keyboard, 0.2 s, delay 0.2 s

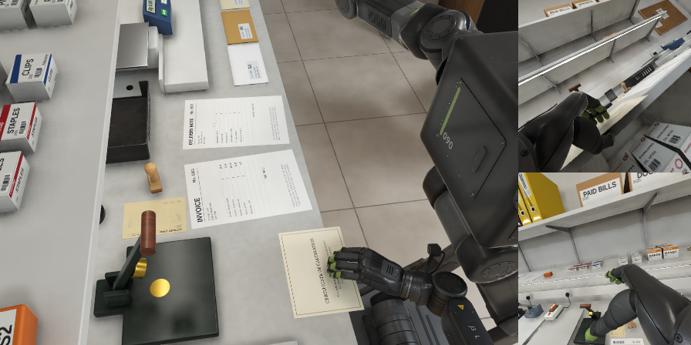R 100 336 766, -28 52 -81, -93 -35 9, 96, tips 15 -12 123, 21 106 124, 4 106 125, -13 107 122, -28 104 102. L 178 895 502, -72 64 27, 60 77 -22, 28, tips 15 -25 124, 21 -68 126, 4 -68 125, -12 -69 122, -27 -71 109. Camera 1757, 0 75 66, 100 0 0

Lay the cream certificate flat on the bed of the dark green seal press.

L> d2 r3 w1 i4 q1 x10 thumb 0 -2 0 index 0 2 0 middle 0 2 0 ring 0 2 0 little 0 2 0
